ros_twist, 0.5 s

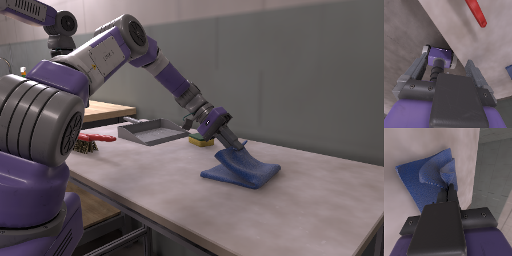R 431 -537 73, -45 -62 -64, -38 -52 77, 7. L 493 -49 199, 0 0 -100, 0 -100 0, 94. Camera -418 -394 323, 98 -2 -22, -2 -100 -1

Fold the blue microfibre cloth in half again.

right_twist: {linear: {x: 0.012, y: 0.016, z: -0.026}, angular: {x: -0.01, y: 0.01, z: 0.00}}
right_gripper: {position: 0.030}
left_twist: {linear: {x: 0.000, y: 0.000, z: 0.000}, angular: {x: 0.00, y: 0.00, z: 0.00}}
left_gripper: {position: 0.094}
